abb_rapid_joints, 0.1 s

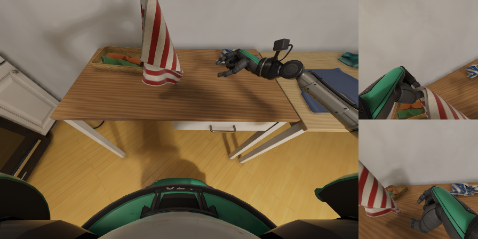R joints 30 60 -27 108 92 -30 29, 549 -165 1010, 12 81 -57, 98 0 21, 28, tips 15 17 124, 15 76 125, 6 43 74, -10 41 66, -22 39 59. L joints 137 45 -108 109 66 -57 77, 578 91 1233, 42 -18 -89, -91 0 -42, 0, tips 15 -38 125, 17 -54 126, 6 -45 63, -10 -43 56, -22 -42 51. Torso joints 267. Base. Head 0 52. Camera 117 -1 1306, 53 0 -85, 0 -100 0
T_ROB_R: MoveAbsJ [29.9,60.3,-27.4,107.8,91.7,-30.4,28.6], vmax, fine, tool0;
T_ROB_R: g_MoveTo 27.7;
T_ROB_R: Set_thumb [15.1,17.2,124.2];
T_ROB_R: Set_index [15.0,76.4,125.4];
T_ROB_R: Set_middle [6.4,43.5,73.9];
T_ROB_R: Set_ring [-9.7,40.8,65.8];
T_ROB_R: Set_little [-21.7,39.4,59.4];
T_ROB_L: MoveAbsJ [137.1,45.3,-108.4,108.6,65.8,-56.8,76.9], vmax, fine, tool0;
T_ROB_L: g_MoveTo 0.0;
T_ROB_L: Set_thumb [14.8,-38.1,125.5];
T_ROB_L: Set_index [16.6,-53.6,126.2];
T_ROB_L: Set_middle [6.1,-44.7,62.9];
T_ROB_L: Set_ring [-10.2,-43.2,55.9];
T_ROB_L: Set_little [-21.9,-41.7,50.9];
Set_torso [266.7];
Set_base [0.0,0.0,0.0];
Set_head [-0.1,51.9];

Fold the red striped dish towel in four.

T_ROB_R: MoveAbsJ [29.7,60.3,-27.3,107.9,91.7,-30.1,28.8], vmax, fine, tool0;
T_ROB_R: Set_thumb [15.2,17.3,124.2];
T_ROB_R: Set_index [14.9,76.6,125.3];
T_ROB_R: Set_middle [6.4,43.5,74.0];
T_ROB_R: Set_ring [-9.7,40.8,65.9];
T_ROB_R: Set_little [-21.5,39.5,59.5];
T_ROB_L: MoveAbsJ [137.3,44.6,-108.2,107.9,66.0,-57.6,76.6], vmax, fine, tool0;
T_ROB_L: Set_thumb [16.6,-60.6,117.0];
T_ROB_L: Set_index [20.2,-31.7,117.2];
T_ROB_L: Set_middle [6.1,-44.5,63.1];
T_ROB_L: Set_ring [-10.7,-43.7,55.4];
T_ROB_L: Set_little [-21.4,-41.5,51.1];
Set_base [-0.1,0.0,0.0];
Set_head [0.0,51.9];
